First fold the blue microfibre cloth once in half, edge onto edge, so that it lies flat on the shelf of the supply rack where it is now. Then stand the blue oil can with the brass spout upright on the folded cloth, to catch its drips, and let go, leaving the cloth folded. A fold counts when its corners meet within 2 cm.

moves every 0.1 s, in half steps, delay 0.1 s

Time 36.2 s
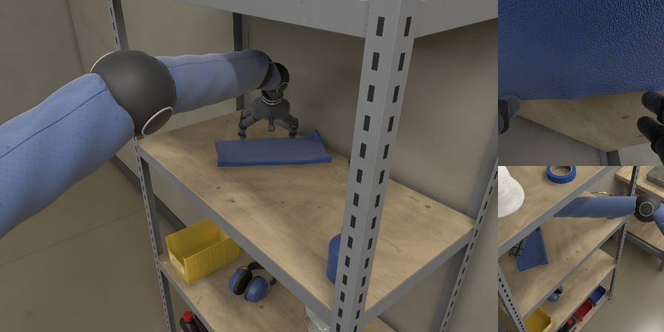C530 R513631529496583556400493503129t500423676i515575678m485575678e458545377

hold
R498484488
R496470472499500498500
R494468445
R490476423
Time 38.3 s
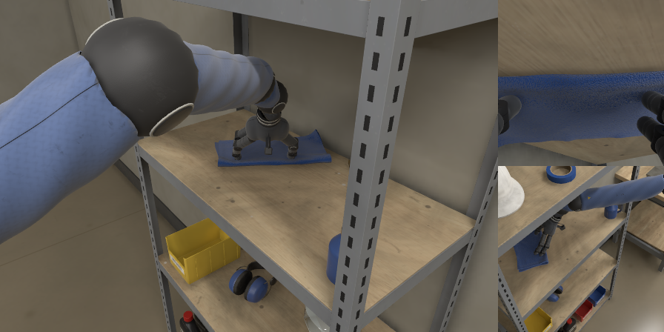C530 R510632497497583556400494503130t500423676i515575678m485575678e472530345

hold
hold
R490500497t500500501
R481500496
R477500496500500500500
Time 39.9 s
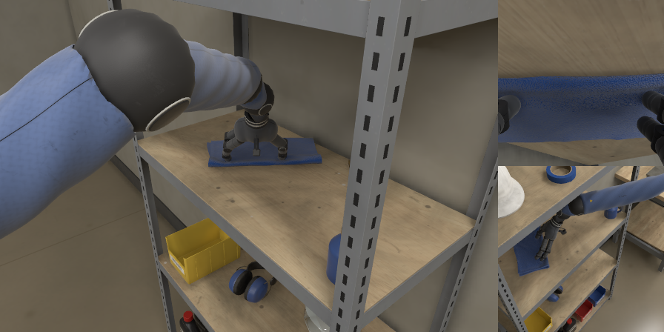C530 R503632497498583556400495503130t500423677i515576678m485575678e471528344

R467500498t500503500
R469500497
R471500496
R478500498
hold
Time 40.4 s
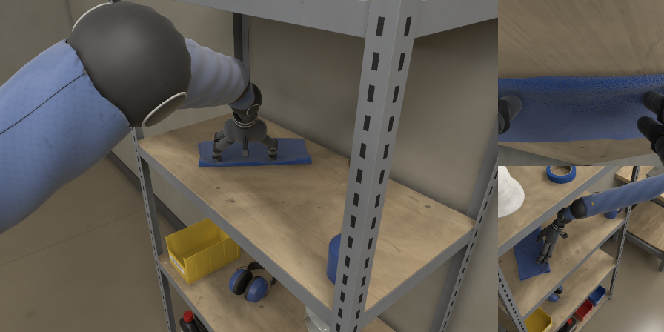C530 R496632496498583556400495503129t500424676i515576678m485575678e471526343

Rt500501501
hold
R497494497500500500500t500505500i500496500m500495500
R497482497500504500500i500495500m500494500
R496468495501508502500i500495500
R499454487502516499500t500503501i500496501m500495501
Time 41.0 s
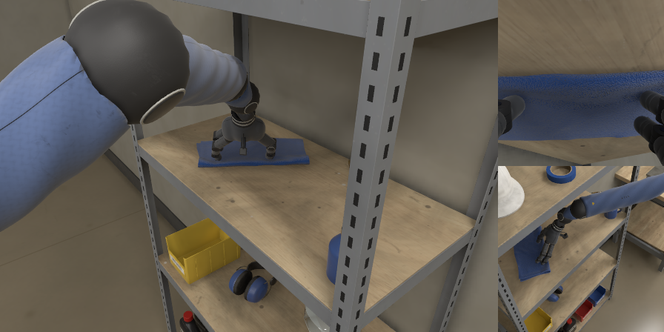C530 R496631496499583556400495505121t500428677i515572678m485571678e470525342

R502448476501524497500t500516502i500486502m500486502
R504460464501532497500t500528500i500478501m500477501
R508476459501536497500t500498500i500499500m500499500
R511486457500536496500t500486499i500510499m500512499
R511486457500536496500t500482499
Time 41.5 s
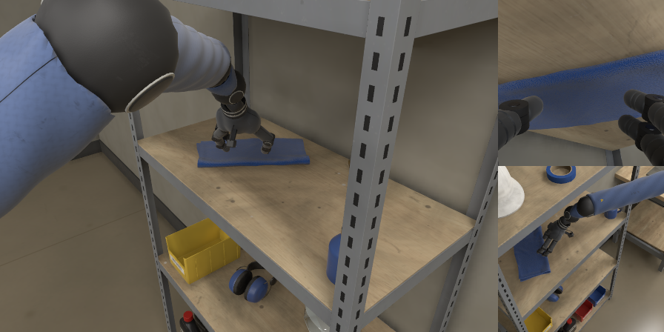C530 R498622488515582556405496531095t500441678i515559679m485557679e469519335

R511486457500536496500
R511484457500536496500t500498499i500502499
R509484456500538496500
R510484458500538496500
R508486460500534496500
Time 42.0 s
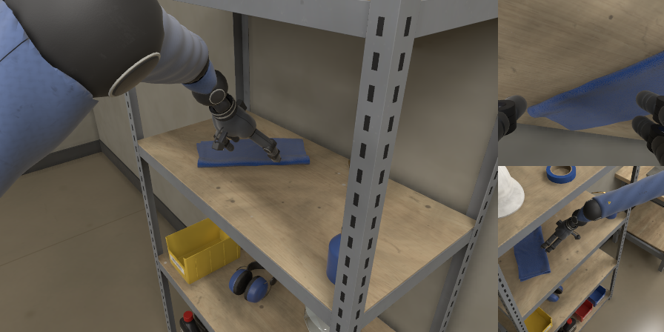C530 R502618477535580549421498561118t500429677i515569678m485569678e467514330

R508488465499530496500
R506490472499524498500
R504490481499518498500e501506513
R502494489499510498500e506512510
hold
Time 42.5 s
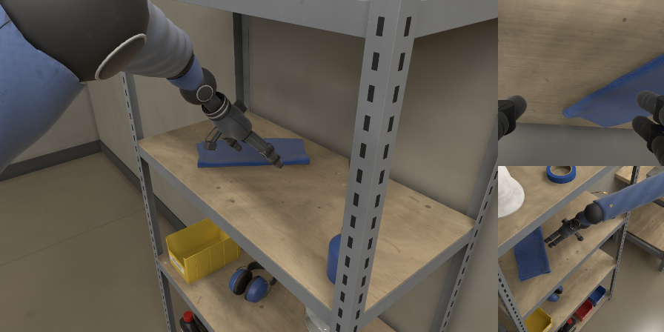C530 R505616469547579540436499577118t500429677i515569678m485570678e465511331

R497496499
hold
hold
hold
R497498497
hold
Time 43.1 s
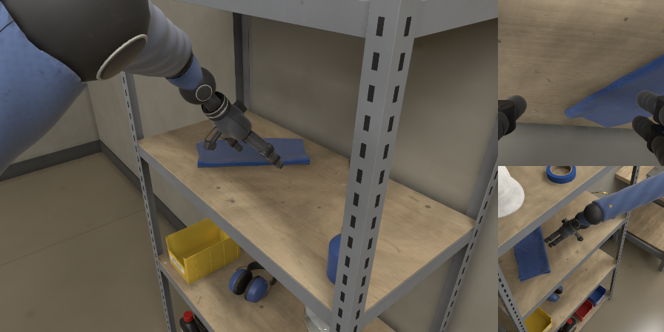C530 R505616469547579539437500577118t500429677i515569678m485570678e465511332

Re507502508
Re509496512
Re509490514
Re509490514
R497498497e511488513
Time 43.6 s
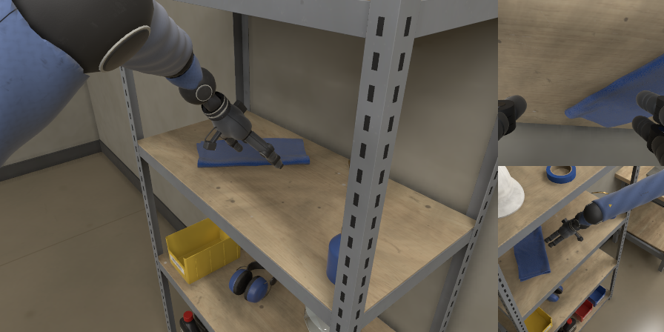C530 R505616469547579539437500577118t500429677i515569678m485570678e465509333

Re512486515
Re512484515
Re511484517
Re510484515
Re512486515
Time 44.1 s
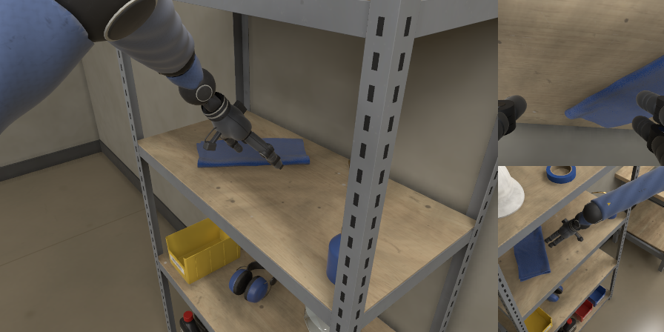C530 R505617469548579539437500577118t500429677i515569678m485570678e467503336

Re512486515
R497496497e510486515
Re510486515
Re508488516
Re508490514
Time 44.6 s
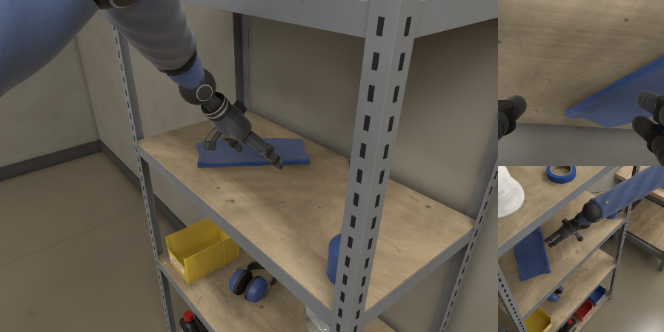C530 R505617469548579539437500577118t500429677i515569678m485570678e469497338

R497494497
Re505500509
hold
hold
hold
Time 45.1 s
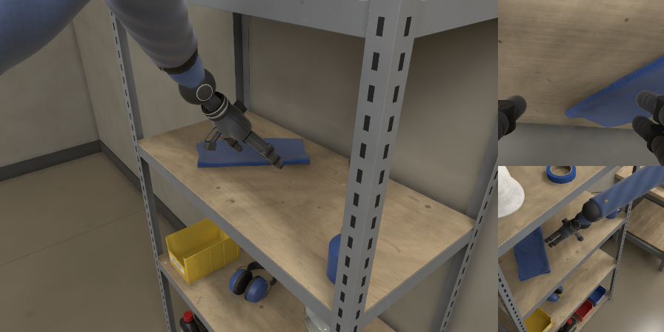C530 R505616469548579539437500577118t500429677i515569678m485570678e470493340

hold
R499496492500506500500t500501500i500499500m500499500
R502496482501512497500
R505496473502518495500t500501500
R506498466502526493500m500499500
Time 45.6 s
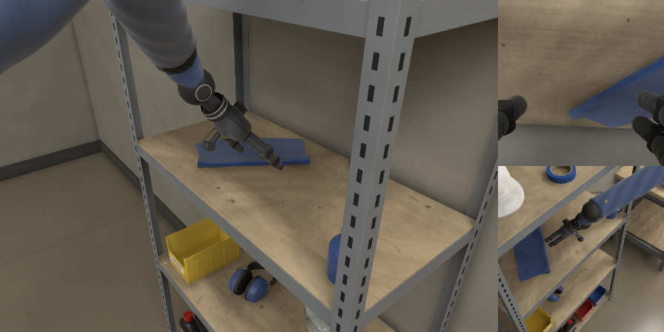C530 R506617468549578538440500580117t500430677i515569678m485569678e470493340

R510500460501532491500
R511500455499536492500
R513500455501536491500e491514538
R513498455501536491500e502528533
R514500452501536491500e497526537
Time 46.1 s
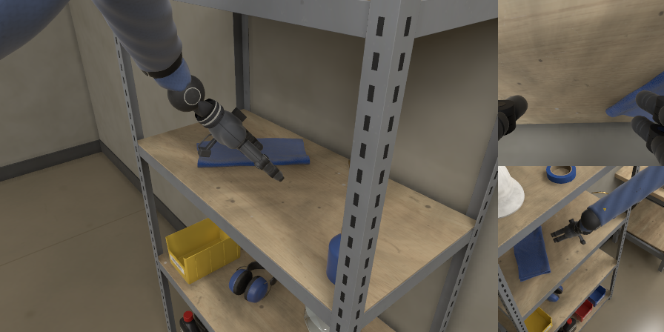C530 R509617457563574523464501593116t500430677i515569678m485568678e466492346

R512500453501538491500e484516547
R511500455500536489500e477512552
R511500455498536490500e475512552
R513498455499536492500e468506555
R514500452501538491500e469510554
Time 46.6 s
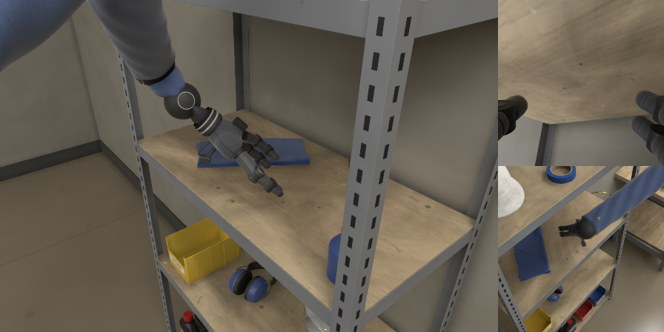C530 R513618445573569502496501600116t500430677i515569678m485568678e463495355

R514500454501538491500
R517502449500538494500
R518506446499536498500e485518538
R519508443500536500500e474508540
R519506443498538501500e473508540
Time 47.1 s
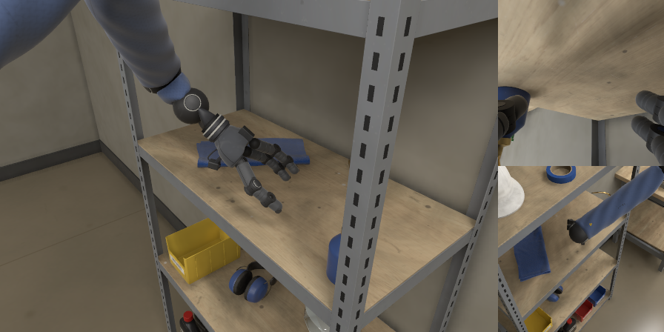C530 R518620431573565478530499595116t500430677i515569678m485568678e457496364

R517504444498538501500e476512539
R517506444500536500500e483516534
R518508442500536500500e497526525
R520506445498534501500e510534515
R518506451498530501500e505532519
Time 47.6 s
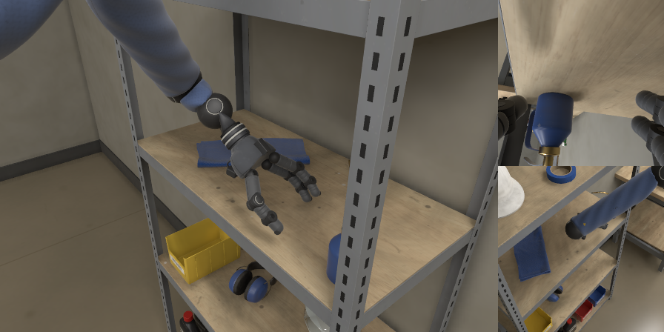C530 R523623416561565455560499580116t500430677i515569678m485568678e453497371

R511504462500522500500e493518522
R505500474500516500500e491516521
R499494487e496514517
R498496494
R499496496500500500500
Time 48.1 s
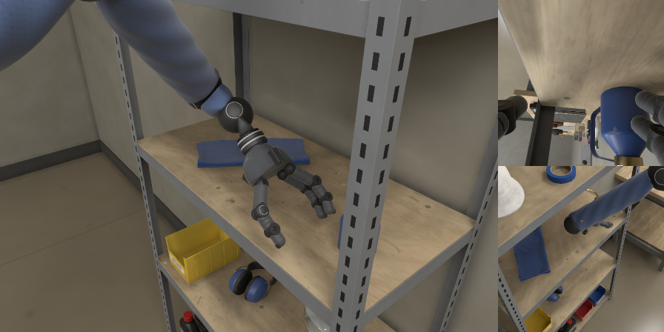C530 R526624407551565444574500568116t500430677i515569678m485568678e452500373

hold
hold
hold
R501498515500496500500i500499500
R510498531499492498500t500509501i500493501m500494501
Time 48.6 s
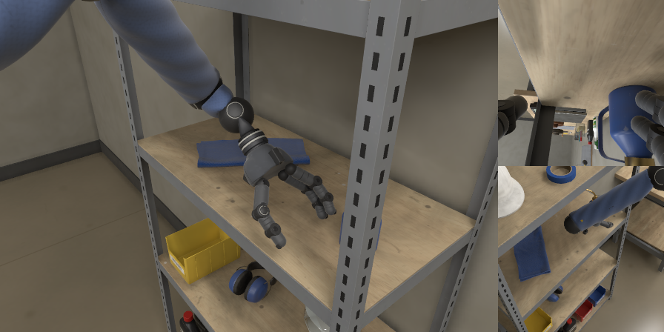C530 R527624407551565444573500568116t500430677i515569678m485568678e452500374

R524500546499486496500t500503500i500496500m500497500
R540504553497482497500t500508501i500494501m500494501
R555506539497484497500t500518500i500486500m500486500
R566506516499486498500t500500499i500498500m500499500
R566504483t500493499i500504499m500504499
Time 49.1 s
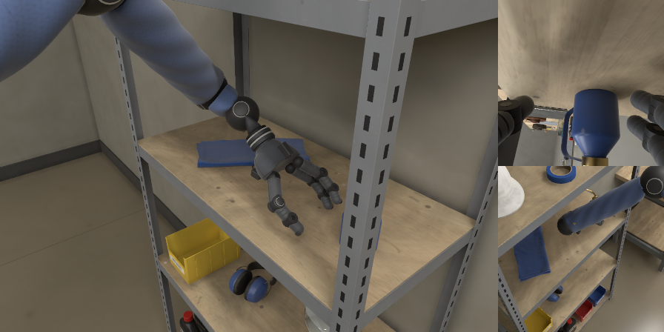C530 R536626419558563449566501575097t500441678i515560679m485561679e449506381

R560502460
R544498458
R529498470501498497500i500502500
R520498480
R517498483
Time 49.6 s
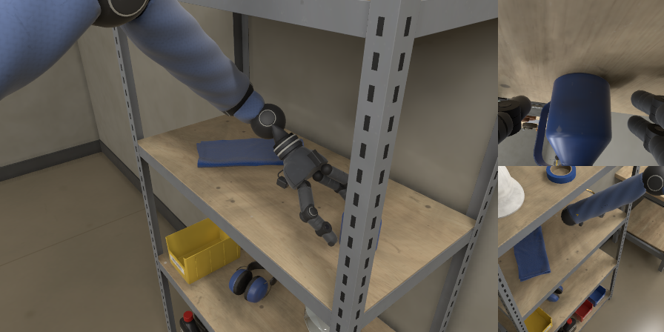C530 R550627412560563451563500578107t500434677i515564678m485564678e456507375

R510496488
R503496492
hold
hold
R499496496t500506500i500496500m500496500
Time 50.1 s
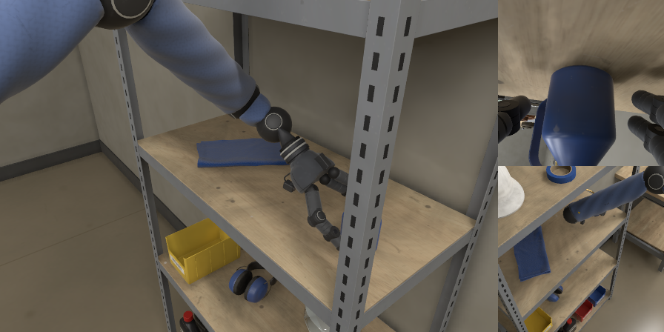C530 R553627410561563451563500578108t500434677i515564678m485564678e457508374

R502496493t500513500i500488500m500488500
R503496490i500488500m500488500
R503496490i500488500m500488500
Rt500504500i500488500m500488500
Rt500503500i500488500m500488500
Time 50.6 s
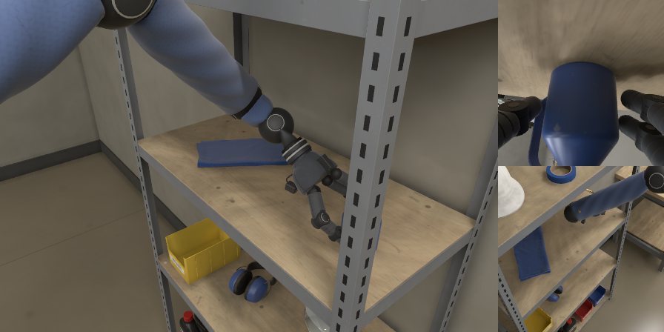C530 R554627409561563451562500578082t500446677i515551678m485551678e458507373

Rt500505500i500489500m500489500
Rt500511500i500502500m500502500
Rt500504500i500499500m500499500
Rt500509499i500494499m500494499
Rt500512498i500485498m500485498
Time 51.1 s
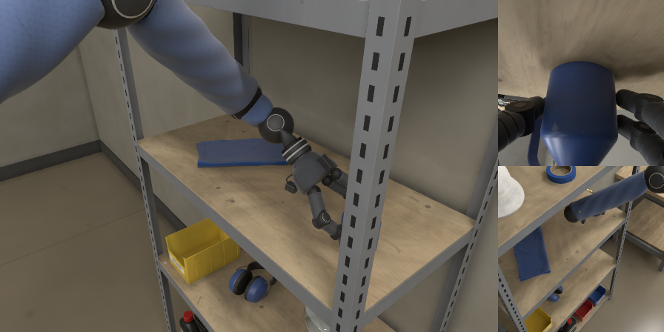C530 R554627409561563451562500578070t500451677i515543678m485544678e458507373

Rt500514498i500485498m500485498
Rt500516498i500485498m500484498
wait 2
R497494497t500517497
R491482499
R484468504500496500500
R471460524500486500500
R457462544500476500500
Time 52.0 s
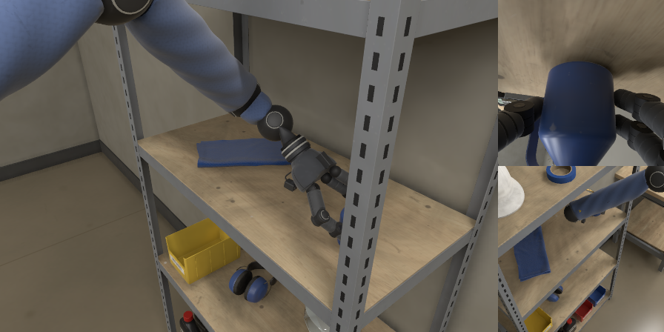C530 R553625409561563452562500579070t500451677i515543678m485543678e457505372

R452474559500470500500e487480499
R451484568500466500500e505494490
R455492568500464500500e513502484
R457490568502464499500e518504480
R453490567502462499500e522506479
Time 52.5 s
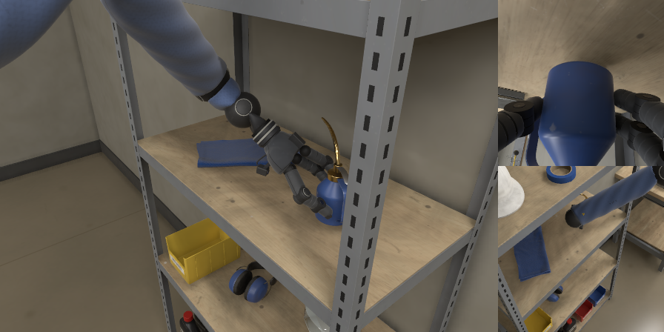C530 R542620426572563471537501593070t500450677i515543678m485543678e456498368

R452488565502464499500e526510477
R453486567500462500500e526514477
R455488567500464500500e529520476
R454490569502462499500e524516480
R456490570502462499500e527520481
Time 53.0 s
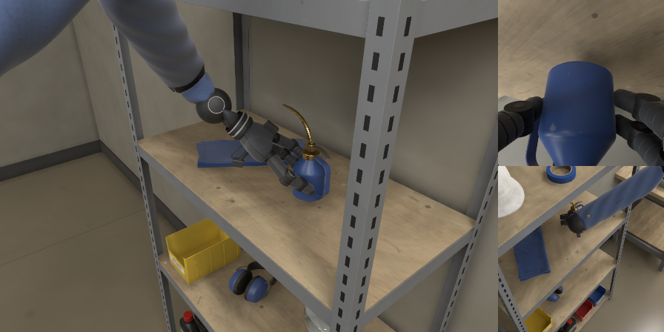C530 R531618445578563496504501600070t500450677i515543678m485543678e461498361

R456490575503464501500e527526486
R460492580503466501500e516522496
R461494583500466500500
R460494586500466500500
R461494583503466501500
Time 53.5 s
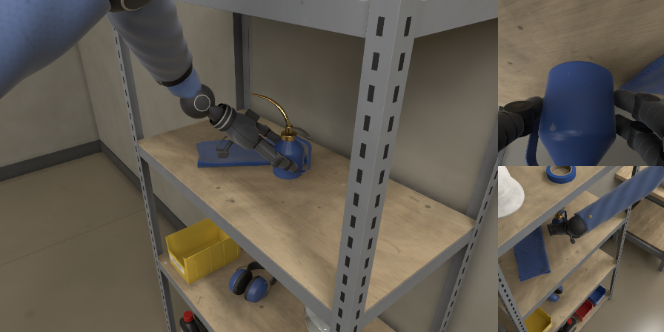C530 R520618467575563521472501596070t500450677i515543678m485543678e464500359

R463494583503466501500
R463494583502466499500
R464494584502466499500
R464494584503464501500
R464494580503466501500
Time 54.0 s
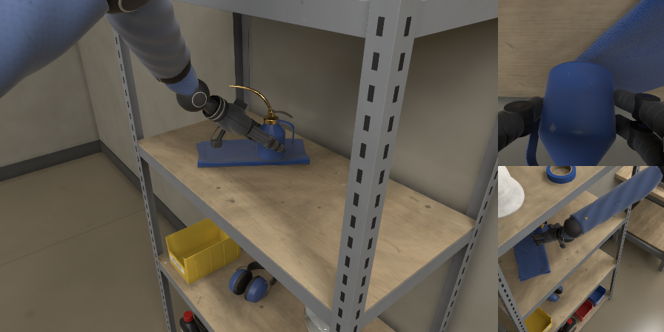C530 R511618491565563542445501584070t500450677i515543678m485543678e462502362

R468500568503472501500
R474506555503476501500
R484514532502484499500
R492516514502492499500
R494508502
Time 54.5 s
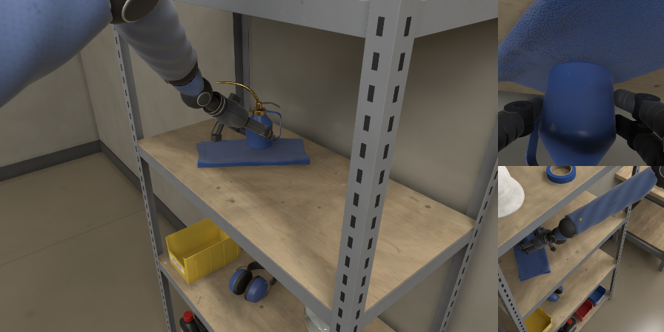C530 R504620509554563556427501569070t500450677i515543678m485543678e462505366

hold
hold
R497496497
hold
R497500499
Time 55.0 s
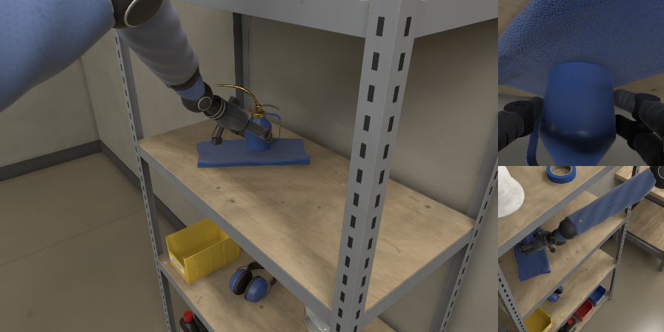C530 R504622509553563557427500568070t500450677i515543678m485543678e462506367

R497502497
R497504497
R497504497
R497504497
R497502497
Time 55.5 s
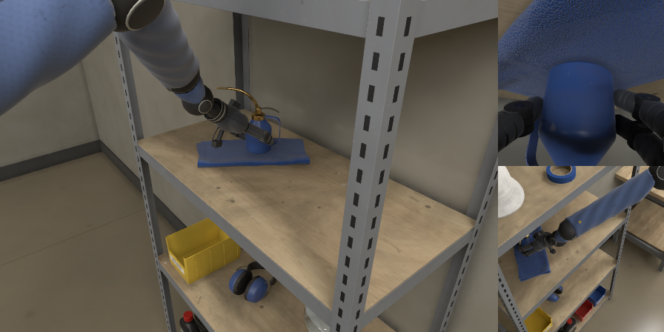C530 R504624509553563557427500568070t500450677i515543678m485543678e462507367

R497502497
R497504497
R497506497
R497492497
hold
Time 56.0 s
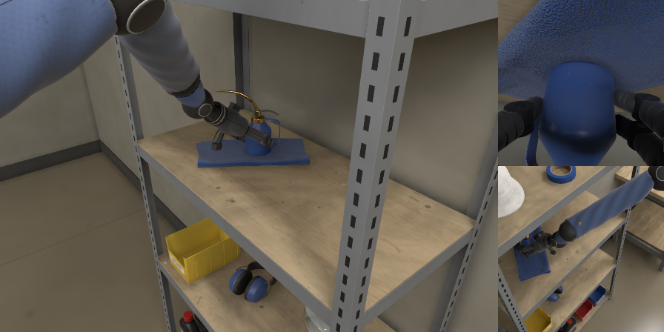C530 R503626509553563557427500568070t500450676i515543678m485543678e462509368

hold
hold
hold
hold
R497496499t500511499i500491499m500491499
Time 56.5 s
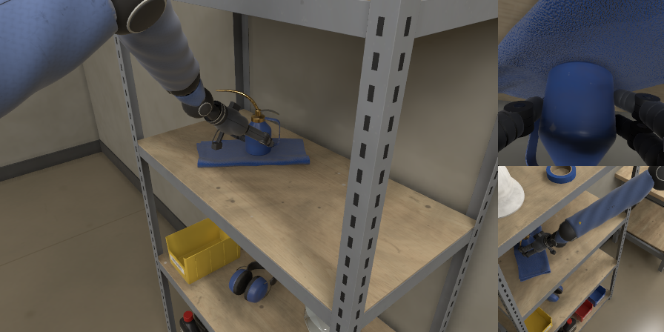C530 R504626509553563557427500568070t500450676i515543678m485543678e462508368

Rt500503500i500498500m500498500
Rt500499500i500501500m500501500
Rt500498500i500502500m500502500
Rt500497500i500504500m500503500
R499496496t500495500i500507500m500507500
Rt500487500i500516500m500518499
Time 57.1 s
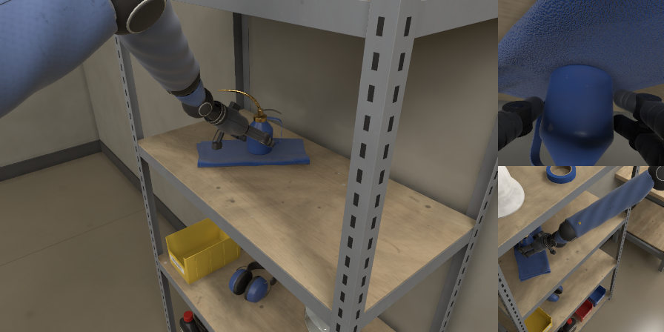C530 R504626510553563557427500568075t500448677i515545678m485546679e462508368

Rt500481500i500522500m500523499
Rt500481500i500522500m500521500
Rt500489500
Rm500505500
hold
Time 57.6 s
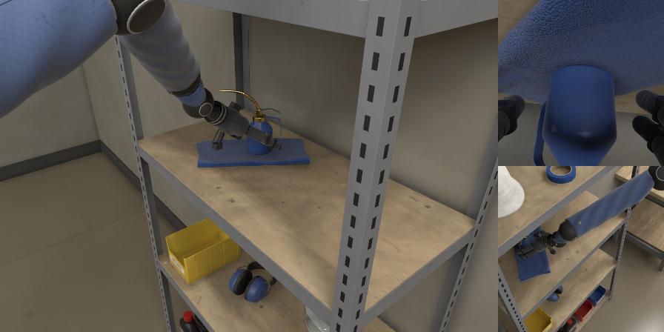C530 R504626509553563557427500568123t500426677i515571679m485571679e462508368

hold
hold
hold
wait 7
R494496496
R487494488
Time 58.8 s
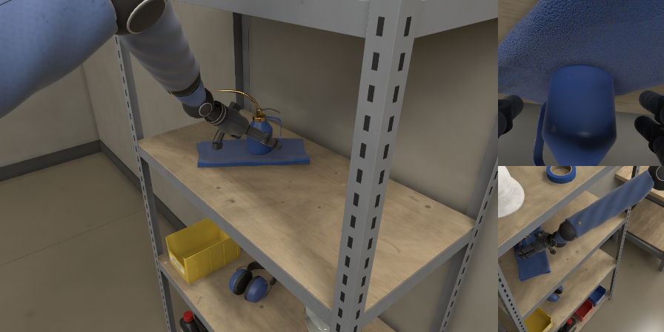C530 R504626509553563557427500568125t500425677i515573679m485573678e462508368

R480494480
R471492468
R463492459
R453490449
R450486446
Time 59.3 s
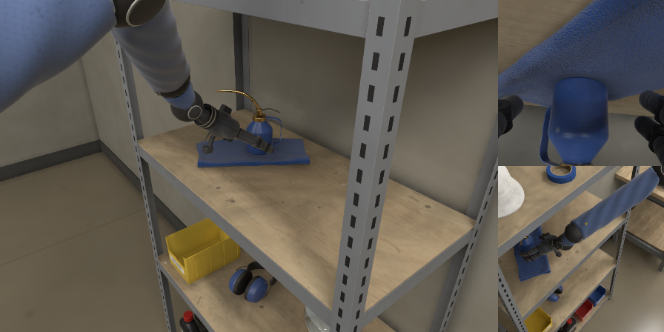C530 R495625501553563557426500568125t500425677i515573679m485573678e464504362

R449482445
R450480446
R454480453
R463482460
R474486471
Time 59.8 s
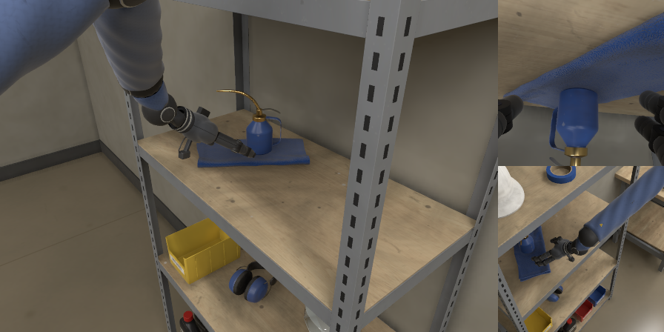C530 R484621489553562558426500568125t500425677i515573679m485573678e466499355

R481490479
hold
hold
hold
hold
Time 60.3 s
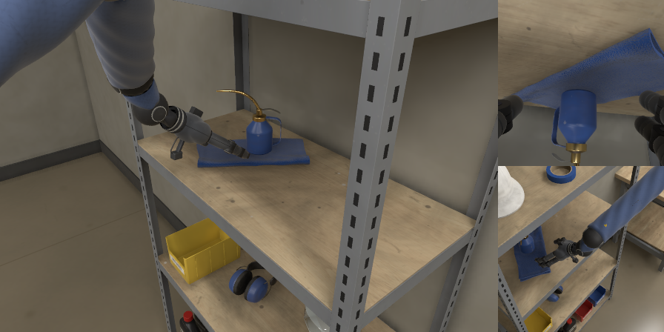C530 R482619486553563557427500568125t500425677i515573679m485573678e466497353

hold
hold
R497496497
hold
hold
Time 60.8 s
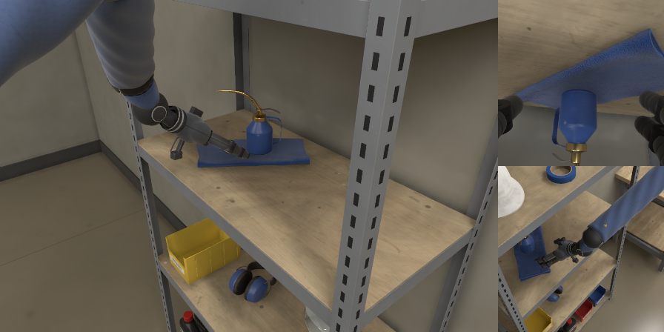C530 R482619485553563557427500568125t500425677i515573679m485573678e466497353

hold
hold
hold
hold
hold
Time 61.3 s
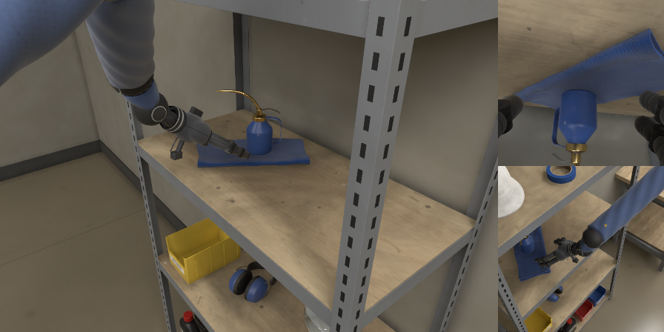C530 R482619485553563557427500568125t500425677i515573679m485573678e466497353

done
